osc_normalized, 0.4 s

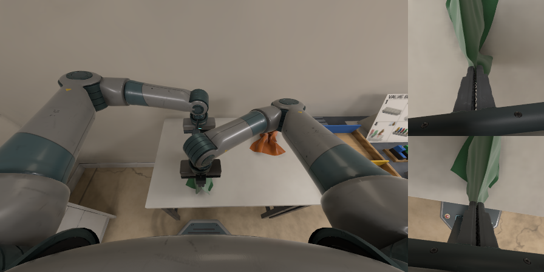R 320 11 156, 0 0 -100, 3 -100 0, 3. L 510 19 158, 0 0 -100, -4 100 0, 3. Base. Head 0 52. Camera 132 0 716, 61 0 -79, 0 -100 0

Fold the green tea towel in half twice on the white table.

[0.019, -0.137, 0.082, -0.014, -0.001, 0.352, 1.00, -0.032, 0.118, 0.081, -0.002, 0.003, 0.340, 0.91, 0.000, 0.000, 0.000, 0.000, 0.000]
